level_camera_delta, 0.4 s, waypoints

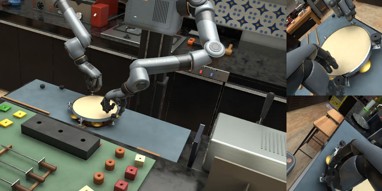R -156 720 1337, 1 100 1, 94 0 -33, 18, tips 17 30 123, 25 64 124, 6 65 125, -13 42 57. L -31 720 1141, 1 100 0, 94 -1 -34, 39, tips 17 -19 123, 26 -74 125, 6 -75 124, -13 -41 67. Base. Camera 815, 7 48 88, 99 -14 0

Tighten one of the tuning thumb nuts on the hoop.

R501500499500497500485t500506499i500498500m500495498r500501500 L500500500500500500499t500500500i500500500m500500500r500500500 B500500500
